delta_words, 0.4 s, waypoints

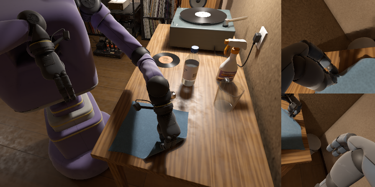R -255 345 400, 0 100 0, 48 0 -87, 83, tips 17 -11 104, 26 92 107, 7 92 107. L 63 523 292, -3 100 -8, -43 6 90, 0, tips 16 -30 106, 26 -41 107, 7 -41 107. Camera 566, -3 69 72, 100 4 0

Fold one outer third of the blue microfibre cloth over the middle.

R right 0 tipaway 0 L left 19 up 24 away 73 tipnear 10 cw 7 tipleft 2t504468485i500520487m500512494
